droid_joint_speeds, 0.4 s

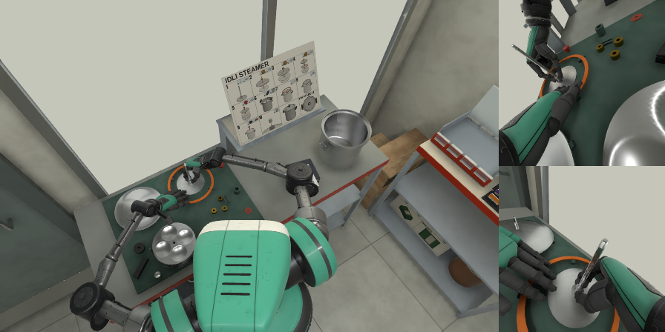R joints 78 35 -79 78 78 -44 26, 624 -52 36, -12 34 -93, 93 36 1, 10, tips 14 37 123, 24 61 125, 6 62 123, -9 40 60, -21 39 55. L joints 75 43 -80 94 80 -54 -12, 528 83 8, -4 7 -100, -49 87 8, 28, tips 56 -104 74, 26 -141 101, 4 -154 100, -17 -145 98, -39 -121 88. Torso joints 230. Base. Camera -116 91 1252, 46 -28 -84, -52 -86 0

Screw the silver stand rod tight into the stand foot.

[-0.08, -0.03, -0.04, 0.52, -1.56, -0.60, 2.36, 1.00, 0.001, 0.004, -0.003, 0.001, -0.005, -0.003, 0.000, -0.004, -0.001, -0.002, 0.002, -0.003, -0.001, 0.003, -0.007, 0.00, 0.00, 0.00, 0.00, 0.00, 0.00, 0.00, 0.71, 0.000, 0.000, 0.000, 0.000, 0.000, 0.000, 0.000, 0.000, 0.003, 0.000, 0.000, 0.000, 0.000, 0.000, 0.000, 0.000, 0.000, 0.000, 0.000]
